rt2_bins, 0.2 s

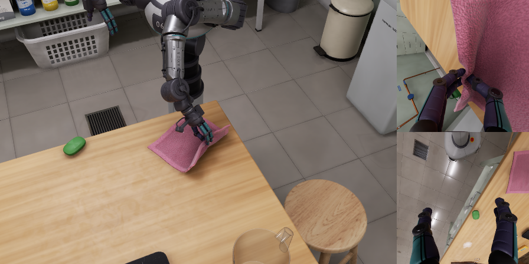R 326 -99 1078, 0 0 -100, 27 96 0, 83, tips 0 -50 96, 8 49 97, -8 49 97. L 427 266 851, 17 64 -75, -22 -72 -66, 1, tips 0 11 96, 8 -2 97, -8 -1 97. Camera 1157 543 1784, -61 -25 -75, -39 92 0

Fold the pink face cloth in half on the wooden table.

0 128 128 128 128 128 128 0 128 128 128 128 128 128 128 128 128 124 115 133 169 117 127 255 128 128 128 128 128 128 128 128 128
